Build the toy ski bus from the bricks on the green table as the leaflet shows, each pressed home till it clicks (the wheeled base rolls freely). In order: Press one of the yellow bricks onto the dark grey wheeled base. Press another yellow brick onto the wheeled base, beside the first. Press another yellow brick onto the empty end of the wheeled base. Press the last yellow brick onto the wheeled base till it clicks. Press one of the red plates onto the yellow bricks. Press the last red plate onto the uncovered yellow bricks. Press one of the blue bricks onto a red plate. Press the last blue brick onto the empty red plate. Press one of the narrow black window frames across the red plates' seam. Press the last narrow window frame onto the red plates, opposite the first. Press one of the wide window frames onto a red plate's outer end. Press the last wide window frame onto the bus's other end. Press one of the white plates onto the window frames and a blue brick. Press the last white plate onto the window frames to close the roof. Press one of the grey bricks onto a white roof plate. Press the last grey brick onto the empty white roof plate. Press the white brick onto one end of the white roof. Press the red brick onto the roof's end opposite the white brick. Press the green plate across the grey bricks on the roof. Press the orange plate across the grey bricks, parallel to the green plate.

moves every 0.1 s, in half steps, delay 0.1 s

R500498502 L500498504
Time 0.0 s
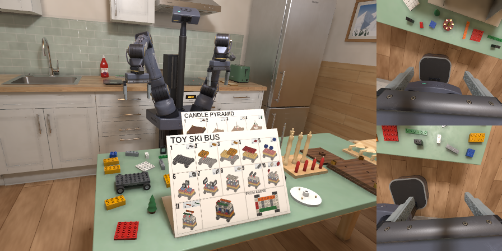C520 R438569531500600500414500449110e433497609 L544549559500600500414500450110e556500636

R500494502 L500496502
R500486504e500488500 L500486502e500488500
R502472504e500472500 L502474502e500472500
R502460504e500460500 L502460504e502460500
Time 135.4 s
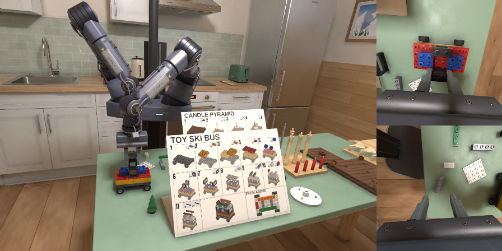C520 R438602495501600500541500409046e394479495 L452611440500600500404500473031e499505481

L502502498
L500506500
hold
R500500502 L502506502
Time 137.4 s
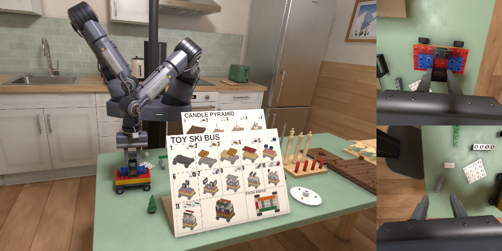C520 R438602495501600500541500409046e394479495 L452611439500600500404500474031e499505480

L500514504
L502518502
L504520502
L508522504
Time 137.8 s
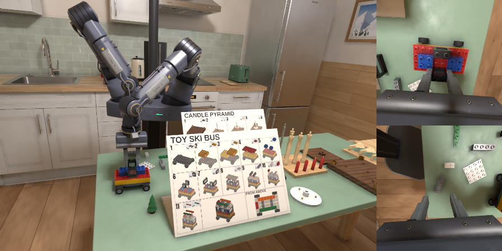C520 R438602496501600500541500409046e394479495 L451612439499600500404499473031e499506480

L508524504
hold
hold
L506512504
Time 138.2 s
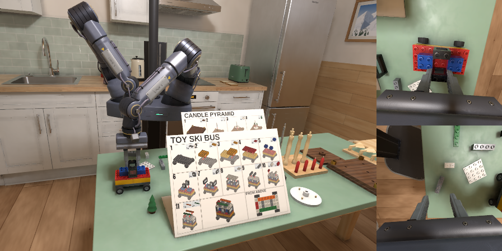C520 R438602496501600500541500409046e394479495 L451612439500600500404500473031e499506480

L506508504
L506506504
hold
hold
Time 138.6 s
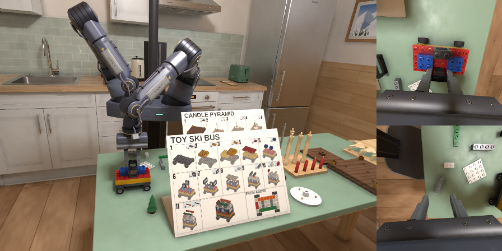C520 R438602495501600500541500409046e393479495 L452612439500600500404500474031e499506480

hold
hold
L502506502500500500515
hold
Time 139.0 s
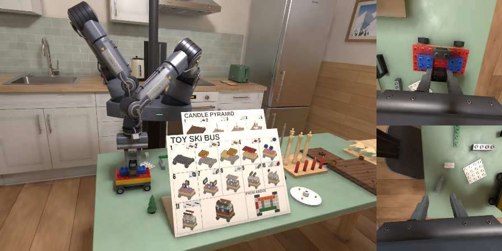C520 R438602495501600500541500409046e394479495 L452612439500600500404500474031e499506480

hold
hold
hold
hold
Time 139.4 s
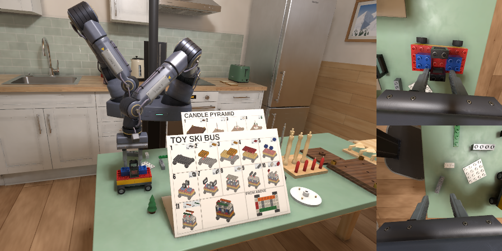C520 R438602495501600500541500409046e394479495 L452612439500600500404500474045e499506480

L502500502
L504480502
L510456502500498500500
L536436501500492500500
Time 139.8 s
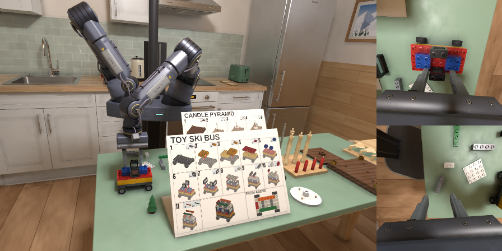C520 R438602495501600500541500409046e394479495 L453610439500600500404500473046e500503481

L568426498500484500536e559452523
L600426495500480500500
R506500498500500500536 L616430493500478500500
R522500485502500498500 L616436495502476500500
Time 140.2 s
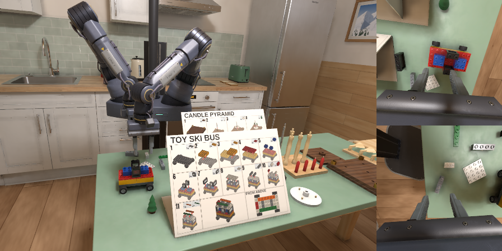C520 R438602495501600500541500409046e394479495 L469595438500600500407500462046e515491488

R541502469502500494500 L612438499502476500500
R567504452504500490500 L612440501502478498500
R588504440506500488500 L616440503500478498500e561468548
R600504431506500486500 L614442509500478500500
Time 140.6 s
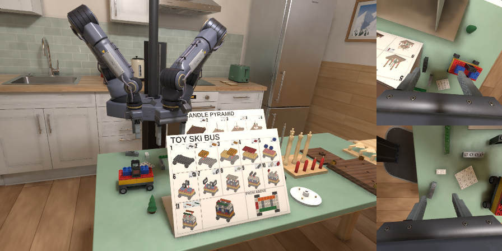C520 R450603487506600503541500409070e396486489 L494581438500600501415500447082e528482499

R606506431506500484500 L614440515500476500500
R608510433506500484500 L615440519500476500500
R606514435506500484500e537580461 L613444523500478500500
R606518433506500484500 L615452527500478500500
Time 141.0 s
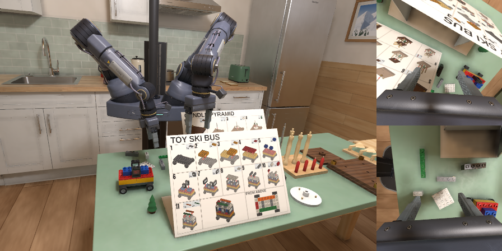C520 R473605472517598508541501409082e403501480 L519569441499600500426499433082e538475512

R598524435506500484500 L615462533502478498500
R583534446506500486500 L617470541502476498500
R561542458504500488500 L615476551500476500500
R529542479 L610488561500476500500e529488551
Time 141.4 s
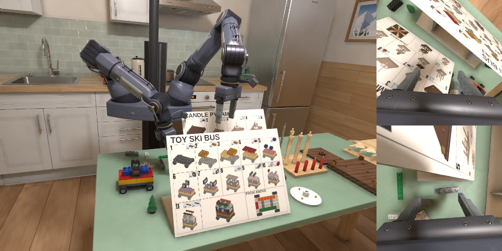C520 R493611459527595514541502409082e413519475 L544561449500600501439500421082e544471523

R506532496498500496500 L602500567500478500500
R496518500 L600510565500478498500
L600520557502476498500
L601538543500476500500
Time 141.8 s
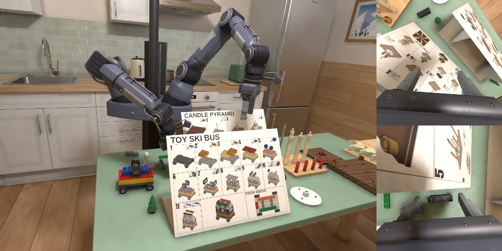C520 R495617458529595514541501409082e414523475 L564562461499600500451500413082e547470530

L597560530500478500500
L592582514500478498500
L580592496500478498500
L578602484500476500500
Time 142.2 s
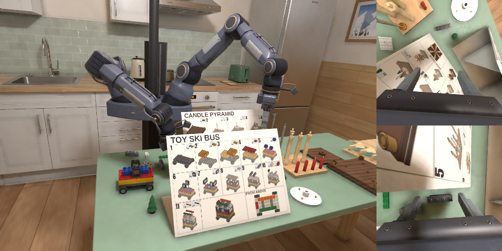C520 R495617458529595513541500409082e414522475 L588577467499600501469500405082e557481526

L571602474500478500500e549598451
L561602468500478498500
L553604467500478498500
L539592469498480498500
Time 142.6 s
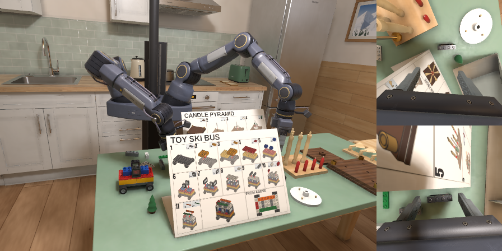C520 R495617458529595513541500409082e414522475 L603599461499600501486501401082e566503515

L529580475498484498500
L516562484498490498500
L506546490
L500520494500498498500
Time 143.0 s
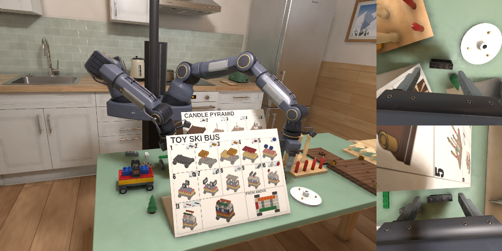C520 R495617458529595513541500409082e414522475 L609616457499600501496501400082e568517510

hold
L498496500
hold
L498498502
hold
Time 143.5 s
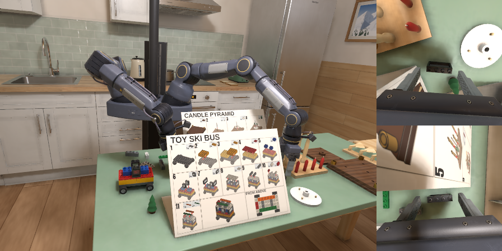C520 R495617458529595513541500409082e414522475 L609618456500600501496501400082e568518509

R496498502 L496496502
L494496502
hold
hold
R498500502
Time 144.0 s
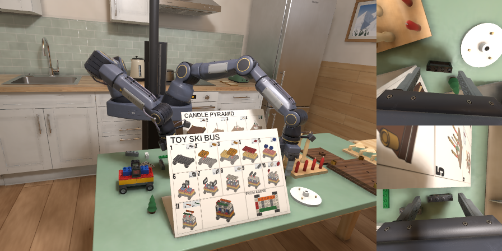C520 R495617458529595513541500409082e414522475 L609617456500600501496501400082e568518509

R498508500500500498500
R498520498
R498536498
R500546502
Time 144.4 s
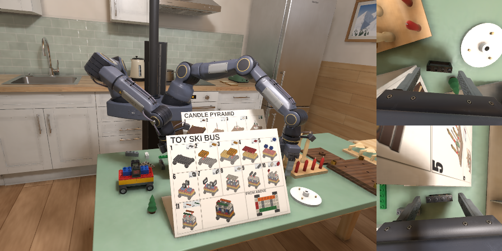C520 R495621457530595513541500409082e414526474 L609617456500600501496501400082e568518509

R502540502
R502526504
R500510504
hold
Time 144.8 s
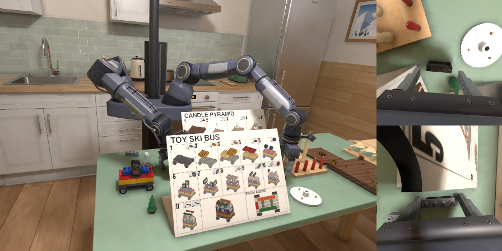C520 R495628457530595514541500409082e416530474 L609618456500600501496501400082e568518509

R498498500
R498498500500502500460
R498498502502502500460
R498498502500500500460
hold
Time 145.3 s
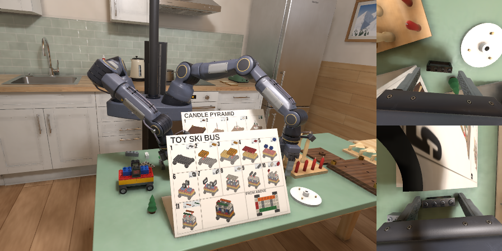C520 R495628457530594514540501408076e416530474 L609617456500600501496501400082e568518509

R498498502500500500460
R498498502500500498490
R498496502500500498490
R498488500500500500490
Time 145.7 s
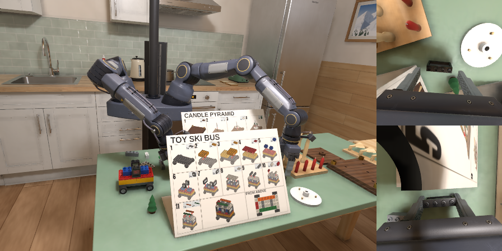C520 R495628457530594514541500409063e415530474 L609618456500600501496501400082e568518509

R498478500
R500464502
R500454502e494480500
R500454500
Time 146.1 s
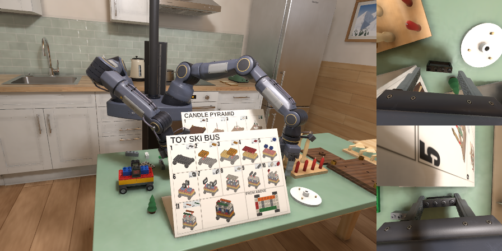C520 R495622457530594514540500409063e414526474 L609618456500600501496501400082e568518509

R498464498
R500478500
hold
R498498502
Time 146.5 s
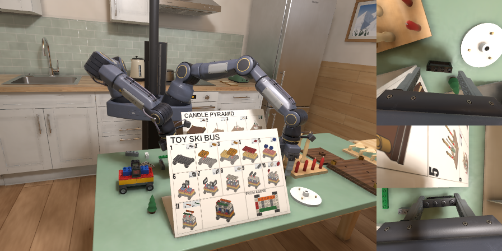C520 R495616457530594514541500409063e414523475 L609617456500600501496501400082e568518509

hold
R496494502 L498500502
R492474500 L498508500498500500500
R484452494500502500500 L498518500
R462428481500506500500 L498528500
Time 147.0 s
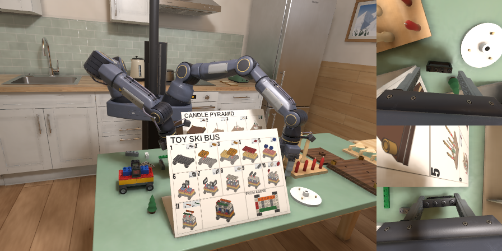C520 R494613456530594513540500408063e411519475 L609619456499600500496500400082e568519509

R435416470500508500500 L498534500
R409426458500508500500 L498532502
R395446453500506500500 L498528504
R389468451502506500500e418492510 L498520502
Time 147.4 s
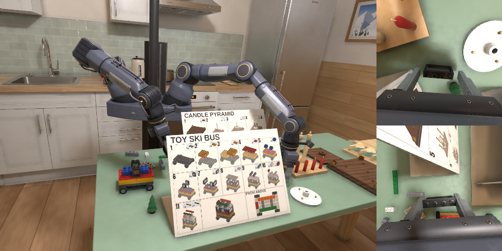C520 R479597449531594511535500406063e396509477 L609626456499600500496500400082e568525508

R383480449502508500500e420502510 L500514502498500498460
R383490447500508500500e428504512 L500504502498500498460
R393494451498508500500e442508509 L500498502500500500460
R401508457500506502500 L498498502
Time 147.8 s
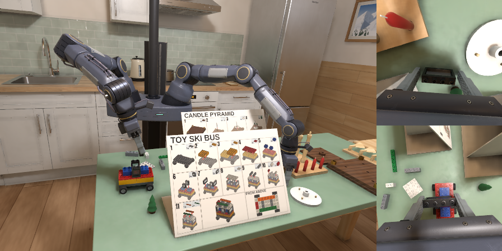C520 R455593437532594510530500405063e380509480 L609629456500600500496500400076e568527508

R415522464500506502500 L498498502500500500460
R448532481 L498498502500500500490
R480534493 L498498502500500500490
R496522500 L498498502500500500490
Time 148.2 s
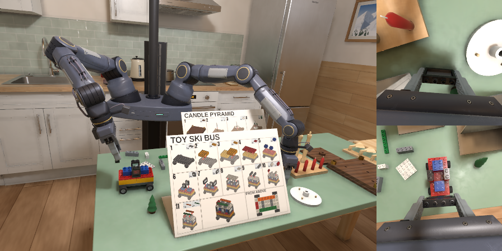C520 R441599431531595509527501404063e375514480 L609629456500600500497500400063e568527508

L498496502
L498488502
L498476502
L498460502
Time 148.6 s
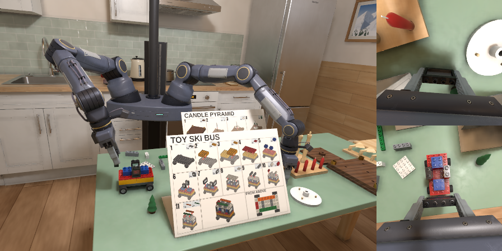C520 R440601430531595509527501404063e375514480 L609628456500600500496500400063e568525508

L498450502
L498454502
L498464502
L498480502
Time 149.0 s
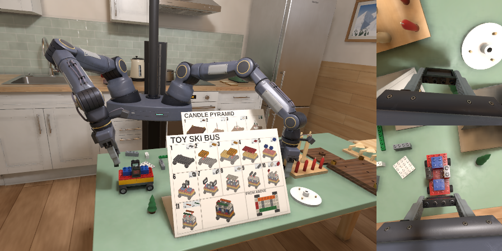C520 R440600430531595509527501404063e375514480 L609619456500600500496500400063e568518509

hold
hold
R508508506 L498474500
R516518508500500498500 L498444502
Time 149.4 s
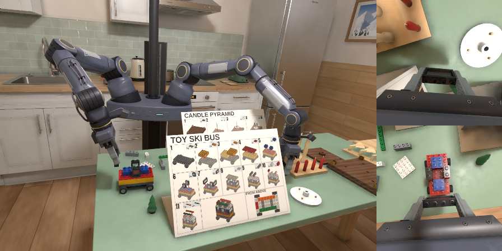C520 R441601430531595509527501404063e375514480 L609617456500600500496500400063e568516509

R512528506 L492412502e492444518
R502534504 L484390502
R498530506 L478376501500498500500
R496522504 L472376497
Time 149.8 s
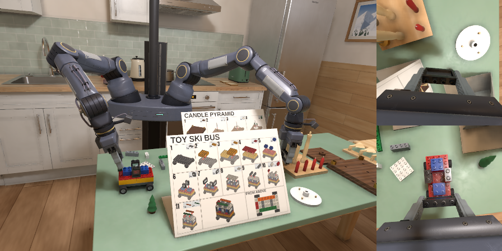C520 R443607431532594509527501404063e376518478 L607597456500600500497500400063e565501514

R498520506 L466378497
R500516504 L458384499
R500510502 L438396502500498500500
R500506502 L414408500
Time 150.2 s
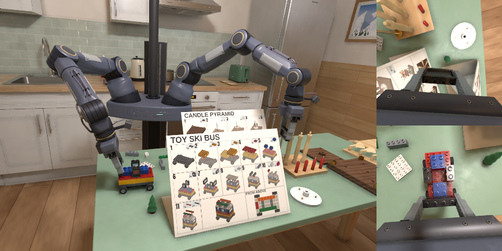C520 R443611432532594509527501404063e377520478 L599572455500600500498500400063e557485519

R498504502 L394434497
R498504502 L382456495e463452521
R498502502 L378476495500498502500
L374488493
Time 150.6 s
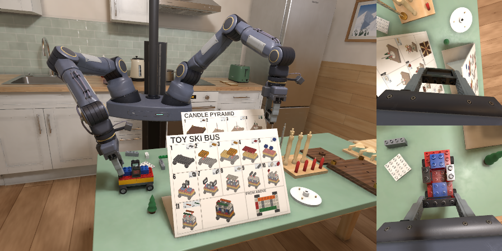C520 R443612432532594509527500404063e377521478 L576559454500600499498499400063e548473524

L374496495
L372496497
L372496501500498500500
L376496503
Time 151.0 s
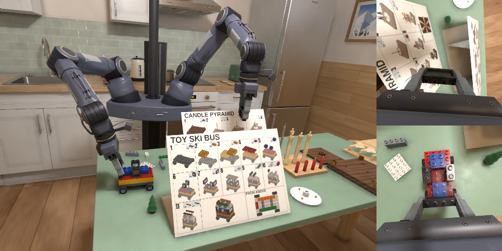C520 R443612432532594509527500404063e377521478 L549559452500600499499499400063e540468525

L374496499
L374496497
L374500497e473500475
L378504499500498500500
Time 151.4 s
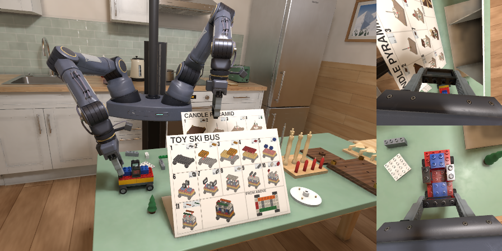C520 R443612432532594509527500404063e377521478 L522558452500600499500499400063e533466522

L382508497
L374512495500498502500
L376518497
L378524499
